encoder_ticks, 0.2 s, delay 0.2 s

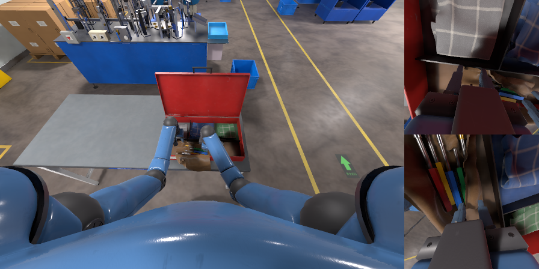R joints -25 14 81 -2 -90 -55, 505 -31 854, 10 0 -99, 98 -17 10, 31. L joints -5 19 74 3 -87 3, 567 157 851, 10 -6 -99, -4 -100 5, 40. Torso joints 759. Base. Head 0 58. Camera 95 -6 1671, 53 0 -85, 0 -100 0
1766,2212,2970,2022,1020,1418,31,1990,2259,2895,2082,1055,2085,40,759,0,0,2048,2047,2708

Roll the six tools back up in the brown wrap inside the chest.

1765,2219,2961,2021,1021,1420,31,2002,2265,2860,2084,1064,2078,37,758,0,0,2048,2048,2708
